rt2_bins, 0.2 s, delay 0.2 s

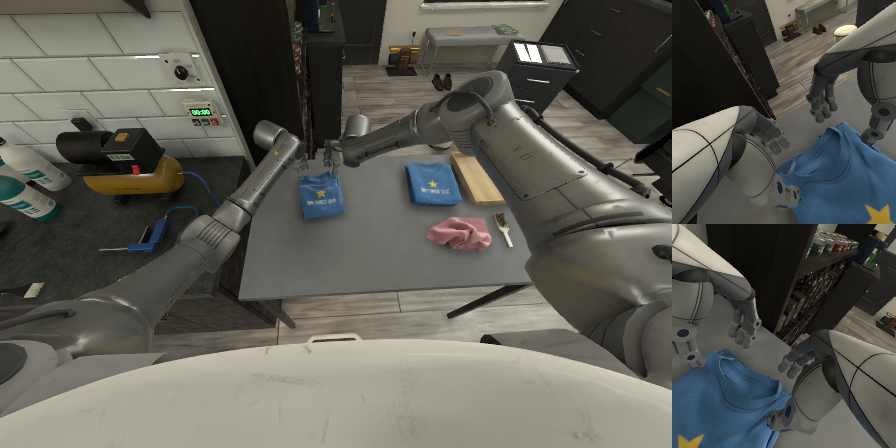R 777 -17 60, -17 19 -97, 96 25 -12, 56, tips 13 15 134, 25 87 136, 7 87 136, -12 87 131. L 766 87 61, -17 -22 -96, -99 7 15, 55, tips 13 -15 134, 25 -87 135, 7 -87 136, -11 -87 132. Base. Camera 128 -3 680, 54 -3 -84, -5 -100 0

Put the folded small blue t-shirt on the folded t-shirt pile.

0 128 129 122 128 128 128 117 128 128 128 128 128 128 128 128 128 128 128 128 128 128 122 128 128 128 119 128 128 128 128 128 128 128 128 128 128 128 128 128 128 128
